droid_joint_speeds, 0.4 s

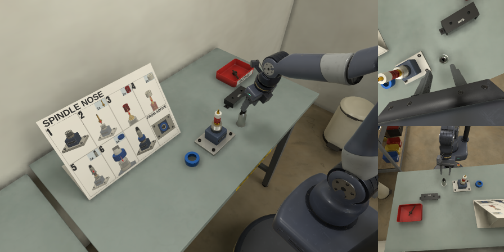R joints 5 14 102 1 47 -1, 473 -31 133, 30 -2 -95, -7 -100 0, 47. Torso joints 455. Base. Camera 66 616 800, 52 -44 -73, -65 -76 0

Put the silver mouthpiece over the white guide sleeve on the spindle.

[0.04, 0.05, 0.03, 0.01, -0.08, -0.01, 0.58, 0.000, 0.000, 0.000, 0.000]
